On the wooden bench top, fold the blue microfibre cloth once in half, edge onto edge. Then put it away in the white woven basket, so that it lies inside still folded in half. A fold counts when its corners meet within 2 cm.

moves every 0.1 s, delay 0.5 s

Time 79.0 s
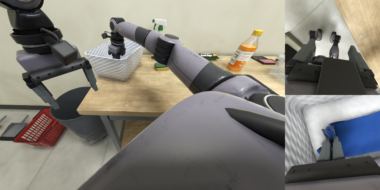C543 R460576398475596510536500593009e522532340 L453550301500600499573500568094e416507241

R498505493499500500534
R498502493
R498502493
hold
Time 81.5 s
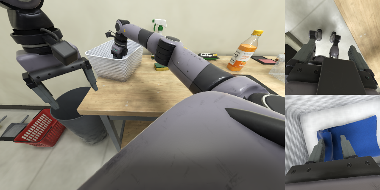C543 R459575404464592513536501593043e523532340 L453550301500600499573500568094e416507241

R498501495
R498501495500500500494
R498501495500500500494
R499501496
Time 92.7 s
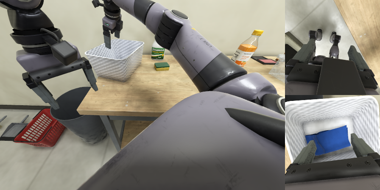C543 R461536404474589537535473590094e523513336 L453550301501600499573500568094e416507241

hold
R500500500
hold
hold
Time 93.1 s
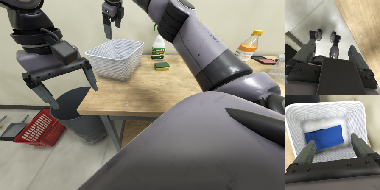C543 R464529404476588540534469589094e524510335 L453550301500600499573500568094e416507241

hold
hold
hold
hold
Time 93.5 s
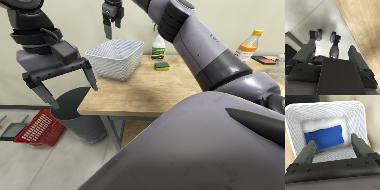C543 R464529404476588540534469589094e524510335 L453550301500600499573500568094e416507241

hold
hold
hold
hold
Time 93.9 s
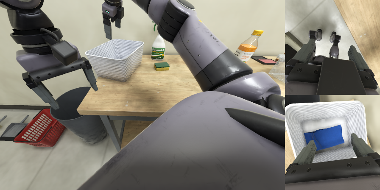C543 R464529404476588540534469589094e524510335 L453550301500600499573500568094e416507241

done
